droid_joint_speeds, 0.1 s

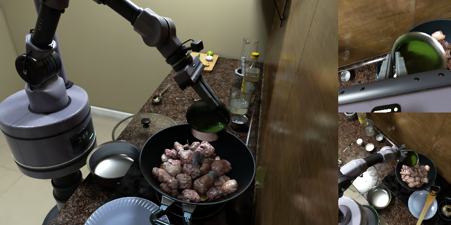R joints 2 25 96 -1 22 -7, 670 -11 358, 66 1 -75, -5 -100 -5, 9. Torso joints 203. Camera 754 -688 764, -26 79 -55, 95 32 1

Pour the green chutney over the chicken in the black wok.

[0.00, 0.00, 0.00, 0.00, 0.00, 0.00, 1.00, 0.000]
